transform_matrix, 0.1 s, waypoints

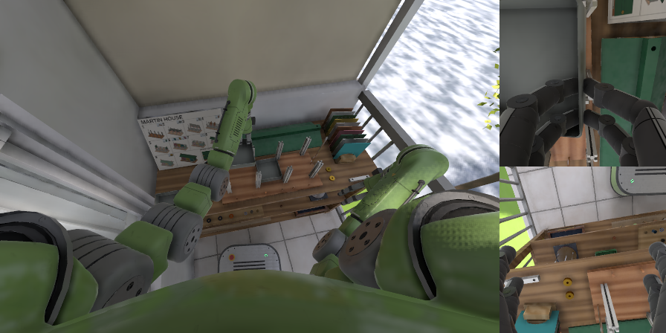R 295 -441 263, 0 0 -100, 0 100 0, 126, tips 18 -74 147, 18 74 147, -18 74 147, -18 -74 147. L 595 -2 265, 4 1 -100, 100 7 4, 0, tips 18 5 146, 18 -7 146, -18 -6 146, -18 6 145. Base. Camera 100 -5 870, 50 -2 -86, -5 -100 0
right matrix: -1.000 0.000 -0.001 0.295 0.000 1.000 0.001 -0.441 0.001 0.001 -1.000 0.263; gripper: 0.126; thumb: 0.018 -0.074 0.147; index: 0.018 0.074 0.147; middle: -0.018 0.074 0.147; ring: -0.018 -0.074 0.147
left matrix: -0.075 0.996 0.038 0.595 0.997 0.075 0.012 -0.002 0.009 0.039 -0.999 0.265; gripper: 0.000; thumb: 0.018 0.005 0.146; index: 0.018 -0.007 0.146; middle: -0.018 -0.006 0.146; ring: -0.018 0.006 0.145
base: 0.000 0.000 0.000

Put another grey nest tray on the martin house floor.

right matrix: -1.000 0.000 -0.001 0.295 0.000 1.000 0.001 -0.440 0.001 0.001 -1.000 0.263
left matrix: -0.126 0.991 0.054 0.596 0.992 0.126 0.011 -0.003 0.004 0.055 -0.998 0.211; thumb: 0.018 -0.017 0.132; index: 0.018 0.026 0.125; middle: -0.018 0.026 0.124; ring: -0.018 -0.025 0.124
